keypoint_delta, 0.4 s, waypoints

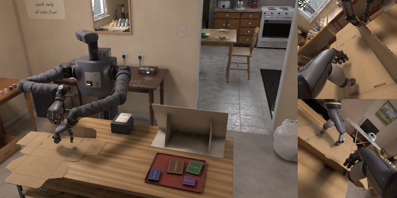R -605 864 1486, -5 97 -24, -19 -25 -95, 10, tips 15 32 124, 20 58 126, 4 57 124, -12 56 122, -29 57 109. L -523 904 1340, 0 100 0, 98 0 -17, 62, tips 15 -8 124, 21 -85 125, 4 -86 125, -12 -86 122, -28 -88 109. Base. Camera 945, -1 43 90, 100 3 0

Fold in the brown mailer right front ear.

R465481528493511558502495464t500478500i501526500m500526501r500527500l502526500 L500500500504501499495501500t500500500i500500500m499501501r500500500l500500500 B500500500
